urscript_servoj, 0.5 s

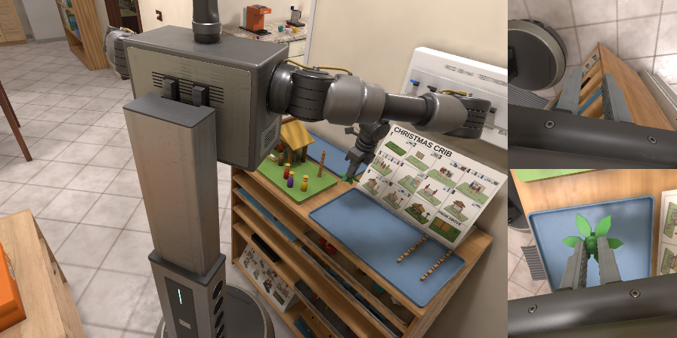R joints 77 66 -99 121 -65 -13 72, 393 -373 174, 6 15 -99, 93 -38 0, 14. L joints 78 56 -106 110 -67 -15 50, 421 380 134, 1 0 -100, 100 -4 1, 25. Torso joints 934. Base. Camera -609 -432 862, 73 33 -59, 43 -90 4
servoj([1.3378, 1.1606, -1.7315, 2.1066, -1.1328, -0.2201, 1.2645]) # right
rq_move(222) # right
servoj([1.3606, 0.9800, -1.8557, 1.9221, -1.1685, -0.2676, 0.8656]) # left
rq_move(198) # left
set_torso([0.934])
set_base([0.000, 0.000, 0.0000])

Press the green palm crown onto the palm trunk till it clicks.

servoj([1.4529, 0.8138, -1.6807, 1.9382, -1.2390, -0.1704, 1.7504]) # right
rq_move(254) # right
servoj([1.3618, 0.9815, -1.8550, 1.9229, -1.1687, -0.2664, 0.8648]) # left
set_base([0.000, 0.000, 0.0001])
